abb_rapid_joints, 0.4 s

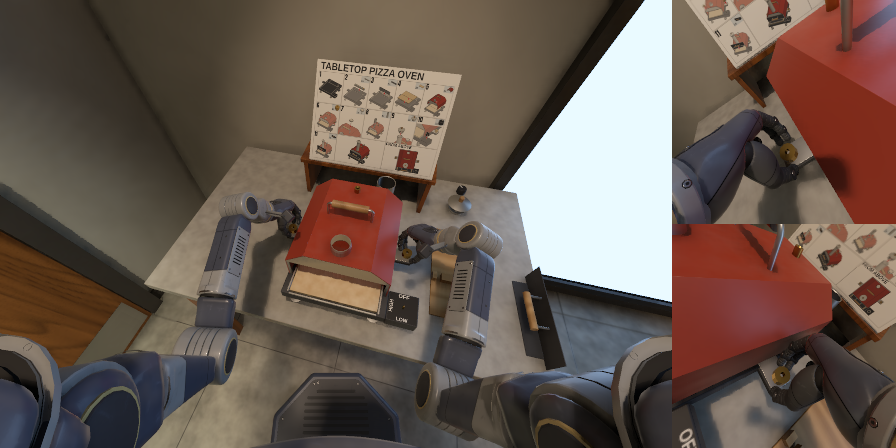R joints -11 12 32 91 24 -79 -39, 485 -210 109, -6 16 -98, 93 36 0, 32, tips 15 23 124, 24 70 125, 6 70 125, -10 40 66, -21 39 60. L joints 10 26 -13 73 25 -65 -17, 578 138 110, -5 -16 -99, -95 32 0, 38, tips 16 -20 124, 24 -73 125, 6 -73 125, -10 -41 66, -21 -39 59. Torso joints 650. Base. Head 0 53. Camera 107 0 762, 59 0 -80, 0 -100 0
T_ROB_R: MoveAbsJ [-11.1,12.4,31.6,90.5,24.4,-78.8,-38.8], vmax, fine, tool0;
T_ROB_R: g_MoveTo 32.4;
T_ROB_R: Set_thumb [15.2,22.8,124.4];
T_ROB_R: Set_index [23.9,69.9,125.3];
T_ROB_R: Set_middle [6.4,70.4,125.1];
T_ROB_R: Set_ring [-10.0,40.4,66.1];
T_ROB_R: Set_little [-21.4,39.3,59.6];
T_ROB_L: MoveAbsJ [10.1,25.7,-12.6,72.8,24.9,-64.8,-16.7], vmax, fine, tool0;
T_ROB_L: g_MoveTo 38.4;
T_ROB_L: Set_thumb [15.5,-19.7,124.2];
T_ROB_L: Set_index [23.7,-73.2,125.4];
T_ROB_L: Set_middle [6.4,-73.0,125.2];
T_ROB_L: Set_ring [-9.8,-40.6,66.3];
T_ROB_L: Set_little [-21.0,-38.6,59.4];
Set_torso [650.1];
Set_base [0.0,0.0,0.0];
Set_head [0.1,53.4];

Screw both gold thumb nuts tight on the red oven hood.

T_ROB_R: MoveAbsJ [-11.1,12.8,31.5,90.1,24.2,-78.6,-38.8], vmax, fine, tool0;
T_ROB_R: g_MoveTo 7.9;
T_ROB_R: Set_thumb [15.3,29.3,124.4];
T_ROB_R: Set_index [23.9,61.3,125.4];
T_ROB_R: Set_middle [6.4,62.1,125.2];
T_ROB_R: Set_ring [-10.1,40.7,65.2];
T_ROB_R: Set_little [-21.0,39.4,58.8];
T_ROB_L: g_MoveTo 38.2;
T_ROB_L: Set_thumb [15.9,-20.0,124.2];
T_ROB_L: Set_index [23.7,-73.3,125.4];
T_ROB_L: Set_middle [6.3,-73.4,125.2];
T_ROB_L: Set_ring [-9.8,-40.6,65.8];
T_ROB_L: Set_little [-20.7,-38.5,59.4];
Set_base [-0.1,0.1,0.0];
Set_head [0.1,53.3];
